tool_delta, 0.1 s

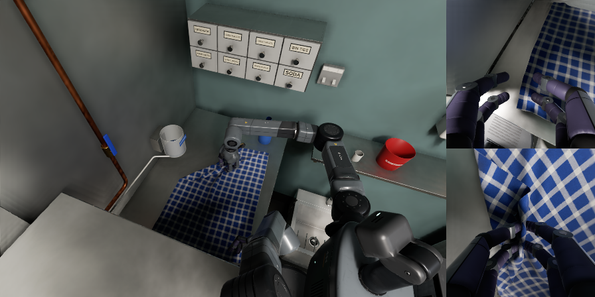R 38 1038 733, -7 99 10, 57 12 -81, 0, tips 22 -4 176, 22 14 176, -22 11 176, -22 -7 177. L 67 1017 248, -61 79 -3, -3 2 100, 44, tips 22 32 176, 22 -31 176, -22 -32 176, -22 32 176. Camera 1078, 1 77 64, 100 -1 0

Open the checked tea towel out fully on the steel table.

R500504500515501500500t500524486i500464480m500465480r500536477 L500500500500500500501t500500500i500500500m500500500r500500501
